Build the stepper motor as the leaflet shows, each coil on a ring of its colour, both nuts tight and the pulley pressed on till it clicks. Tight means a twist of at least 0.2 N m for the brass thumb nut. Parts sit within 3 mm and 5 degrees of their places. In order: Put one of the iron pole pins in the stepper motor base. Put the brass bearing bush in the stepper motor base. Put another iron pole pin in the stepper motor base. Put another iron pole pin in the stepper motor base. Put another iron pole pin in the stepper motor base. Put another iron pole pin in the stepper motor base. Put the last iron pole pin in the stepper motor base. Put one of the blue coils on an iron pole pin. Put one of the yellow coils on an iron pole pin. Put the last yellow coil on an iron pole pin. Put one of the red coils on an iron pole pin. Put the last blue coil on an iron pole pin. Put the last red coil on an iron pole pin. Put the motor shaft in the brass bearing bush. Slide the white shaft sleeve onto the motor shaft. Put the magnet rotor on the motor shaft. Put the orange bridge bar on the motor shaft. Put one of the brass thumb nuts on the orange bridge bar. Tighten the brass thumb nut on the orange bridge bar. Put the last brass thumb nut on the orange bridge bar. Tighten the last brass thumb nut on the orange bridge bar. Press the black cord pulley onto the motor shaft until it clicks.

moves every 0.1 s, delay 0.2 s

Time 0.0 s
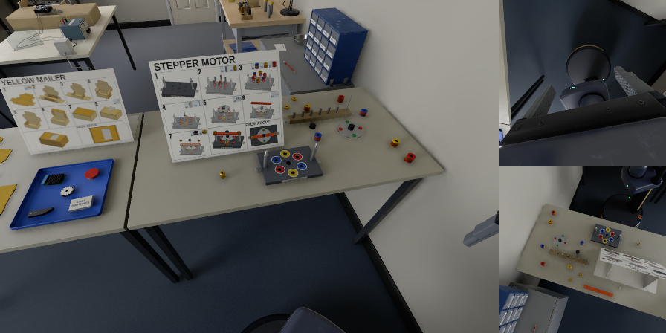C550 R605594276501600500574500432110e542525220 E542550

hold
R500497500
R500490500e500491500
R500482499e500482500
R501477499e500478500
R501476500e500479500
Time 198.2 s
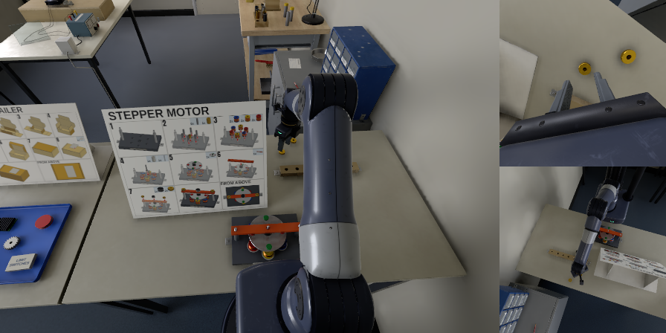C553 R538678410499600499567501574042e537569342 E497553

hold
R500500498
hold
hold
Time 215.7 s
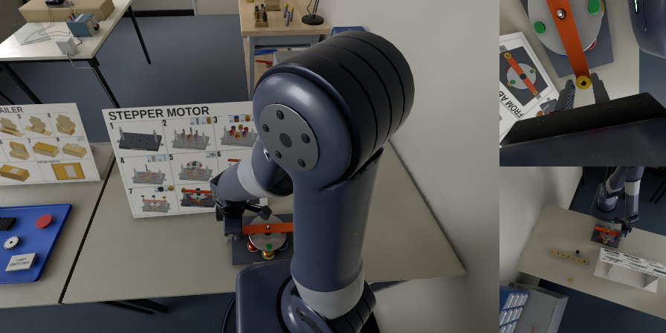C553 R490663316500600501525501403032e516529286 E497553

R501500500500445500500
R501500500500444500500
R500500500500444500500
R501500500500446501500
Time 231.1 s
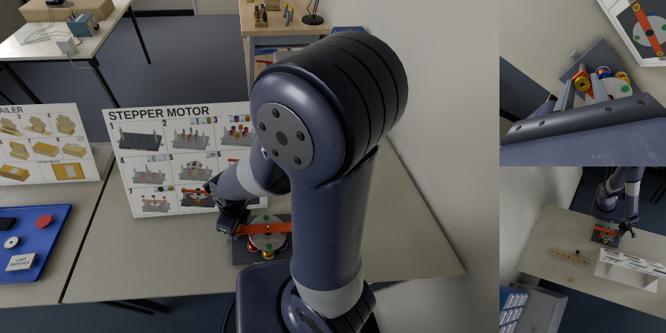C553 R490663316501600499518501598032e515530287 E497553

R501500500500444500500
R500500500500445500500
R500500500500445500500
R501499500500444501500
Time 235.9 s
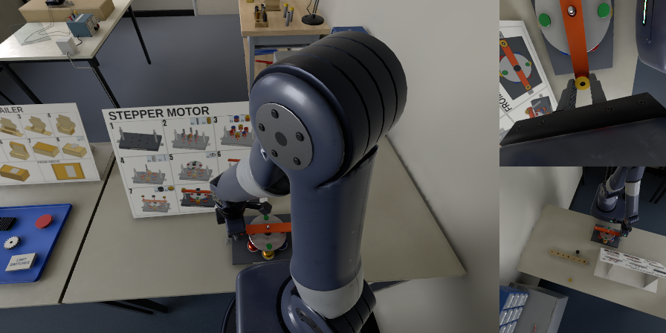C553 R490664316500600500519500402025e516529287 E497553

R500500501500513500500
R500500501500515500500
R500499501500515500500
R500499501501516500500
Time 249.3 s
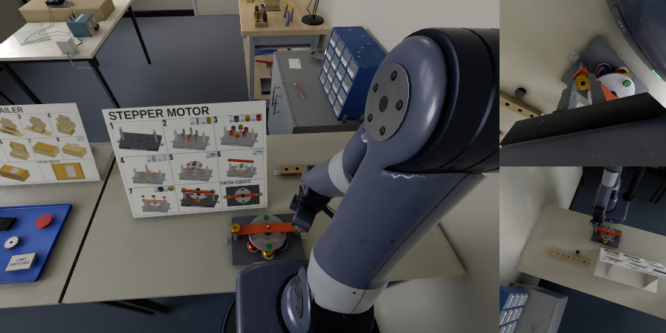C553 R540662318500600501436500423025e538526284 E497553

R501502499500550500510
R501502499500532499507
hold
R500500500500502500500
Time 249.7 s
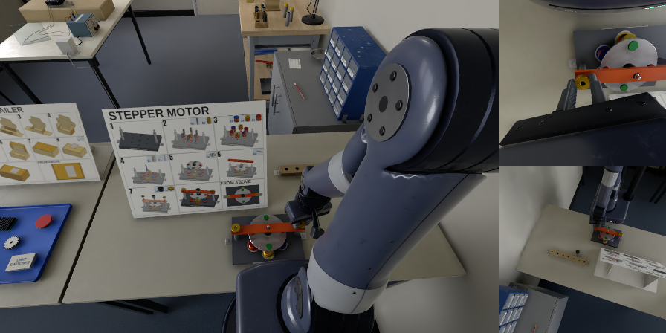C553 R540663318500600501402501479032e538526284 E497553

R500499500
hold
hold
hold
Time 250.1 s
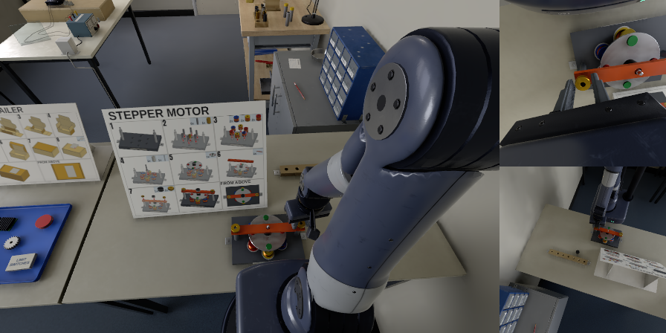C553 R539663318500600501402501481032e537526284 E497553

R500500500500477500500
R500500500500454500500
R500500500500445501500
R501500500499445501500
R501500500500445500500
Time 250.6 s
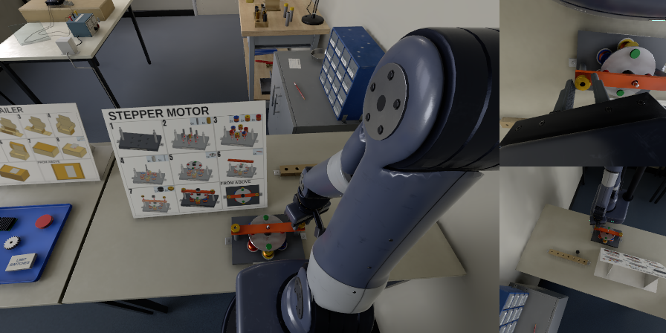C553 R539663318500600501419501441032e538526284 E497553

R500500500500444500500
R500499499500445501500
R500499500500445501500
R501500499500446500500
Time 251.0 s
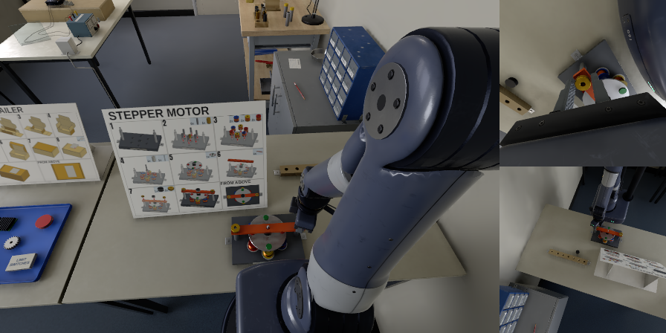C553 R539663318500600500490500400032e538526284 E497553

R501500500500445500500
R500500500500444501500
R500500500500445501500
R501500499500445500500
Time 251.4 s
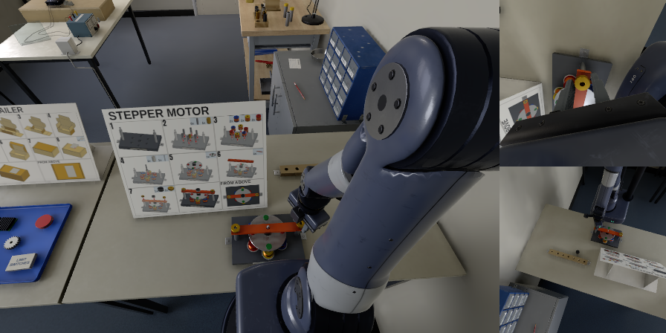C553 R540662318500600500567501426032e538526284 E497553

R501500499500444500500
R500500500500444500500
R500500500500445500500
R500500500500445500500
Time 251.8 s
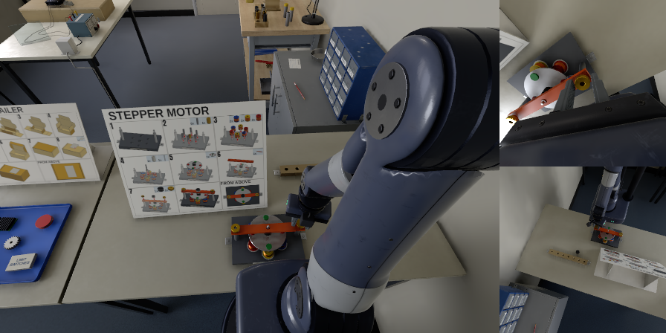C553 R540663318500600500600500499032e538526284 E497553

R501500500500444501500
R501500500500445501500
R500500500500445500500
R500499500500445500500
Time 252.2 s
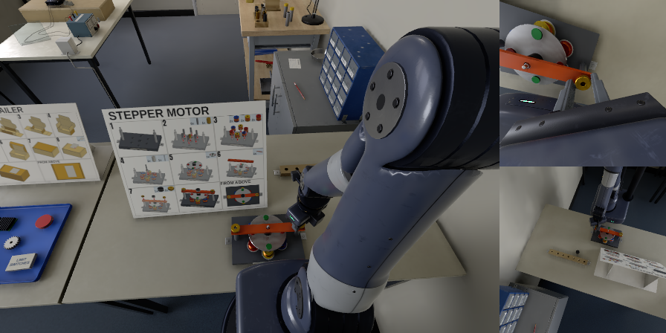C553 R540663318500600500568501574032e538526285 E497553

R501499500500445500500
R501500500500445500500
R500500499500444501500
R500500500500446501500
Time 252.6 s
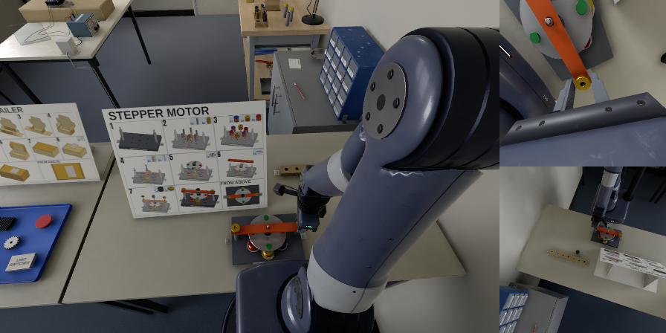C553 R540662318501600500491500600032e537526284 E497553

R501500500500446500500
R501500500500444500500
R500500499500448501500
R500500500500467501500
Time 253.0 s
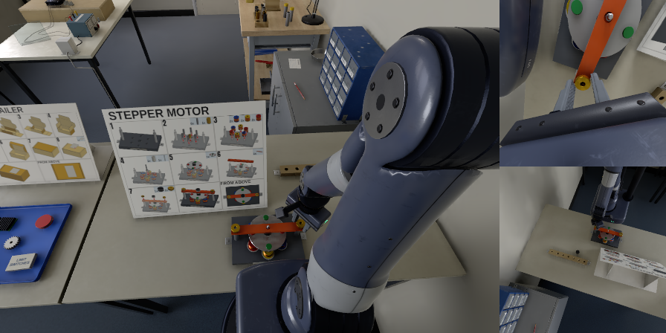C553 R540663318501600500421501561032e537526284 E497553

hold
hold
R501499499500500500488
hold
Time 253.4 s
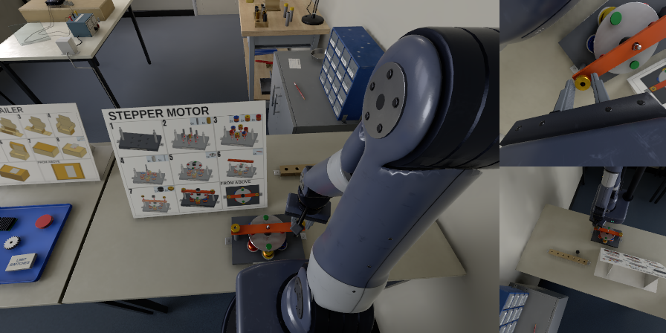C553 R539663318500600500403500525032e537526285 E497553

R500500500
hold
R500500500500504500500
R501500500500524500492
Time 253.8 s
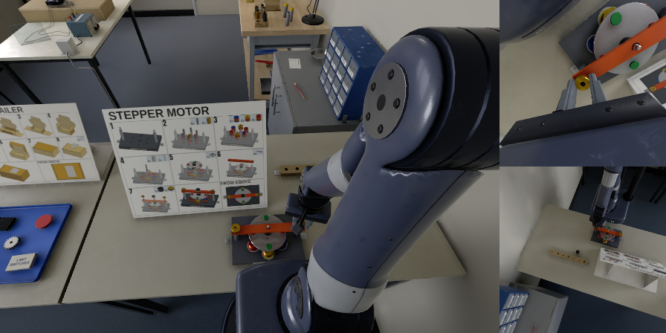C553 R539663318500600500403500525025e537526284 E497553

R501500500500544499500
R501500500500553499500
R501500499500555499500
R500500499500556499500
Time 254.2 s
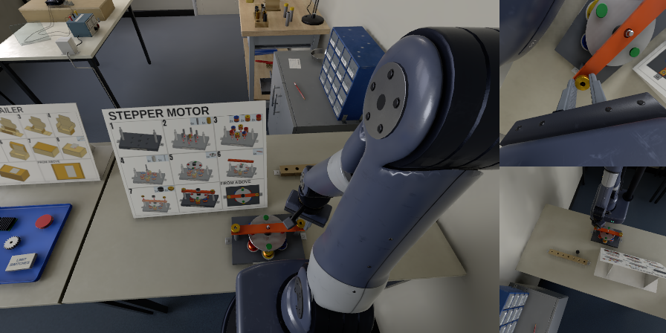C553 R540663318500600500423500564025e538526284 E497553

R500500499500555499500
R500500499500556500500
R500500499500555500500
R500500499500555500500
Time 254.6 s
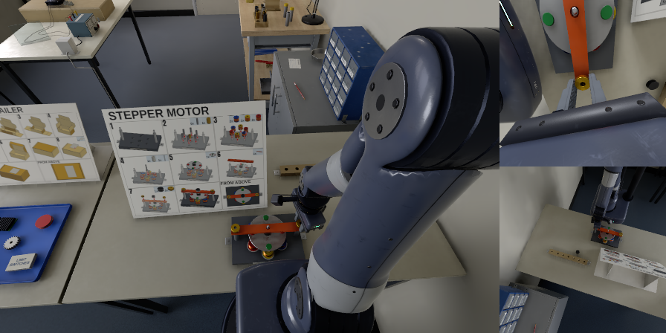C553 R539663318501600500496500600025e537526284 E497553

R500500499500555500500
R500500499500556500500
R500500499500555500500
R500500499500555500500
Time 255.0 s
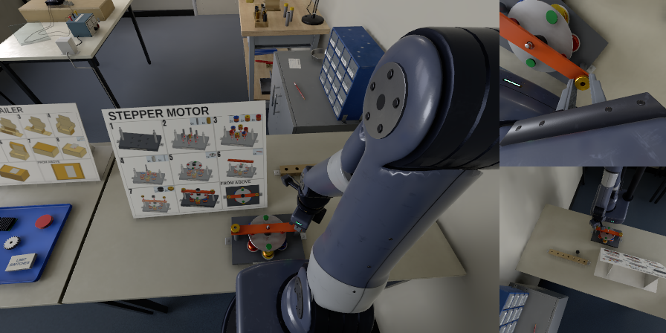C553 R539663318500600500571500570025e538526284 E497553

R500500499500555499500
R500500499499556499500
R500500500500555500500
R500500500500556500500
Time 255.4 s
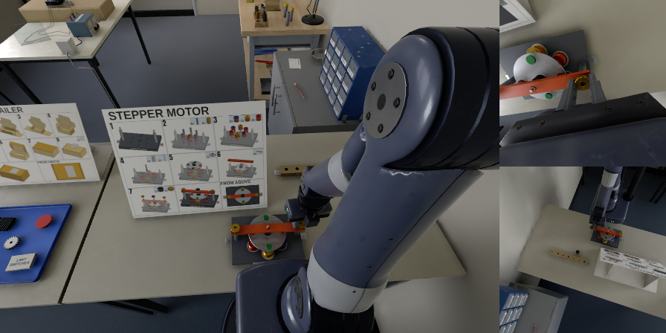C553 R539663318500600500600500494025e538526285 E497553

R500500500500555500500
R500500500500555500500
R500500500500555500500
R500500500500556499500
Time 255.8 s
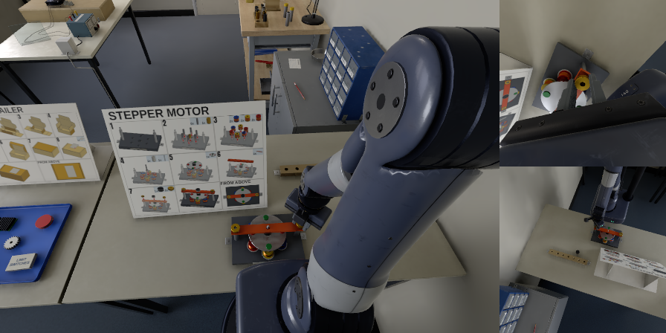C553 R539663318500600500563500422025e538526285 E497553

R500500500500555499500
R500500500500556500500
R500500500500555500500
R500500500500555500500
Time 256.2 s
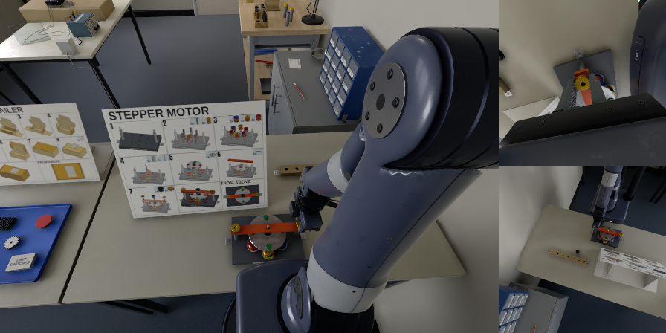C553 R539663318500600500484500401025e538526285 E497553

R500500500500556500500
R501500500500556499500
R501500500500551499510
R500500500500532500507
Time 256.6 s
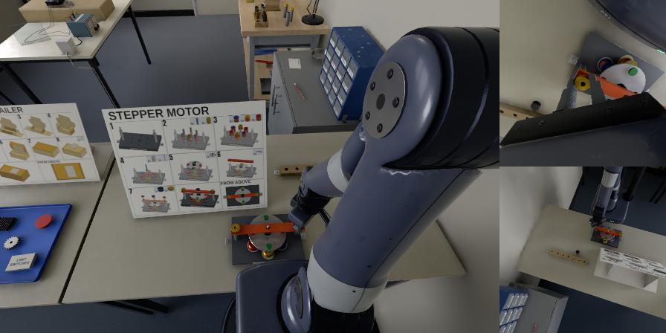C553 R539663318500600500416500445025e538526285 E497553

R500500499500512500500
hold
hold
hold
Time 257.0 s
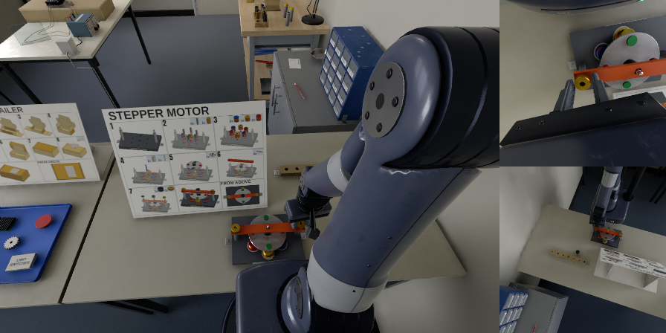C553 R539663318500600500402500482032e538526285 E497553

R501500500500476500500
R501500500500453500500
R500500500500446501500
R500499500500445501500
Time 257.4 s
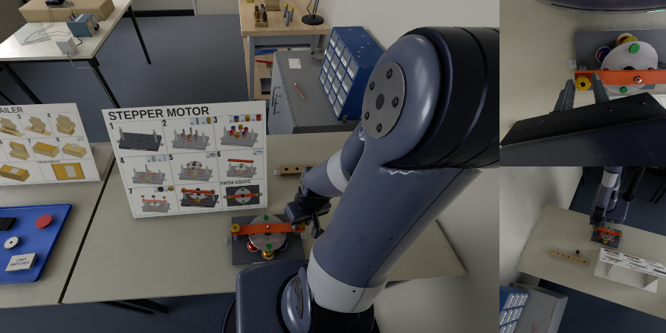C553 R540663318500600500414500450032e537526285 E497553

R501499500500445501500
R500500500500444500500
R500500500500445500500
R500500500500445501500
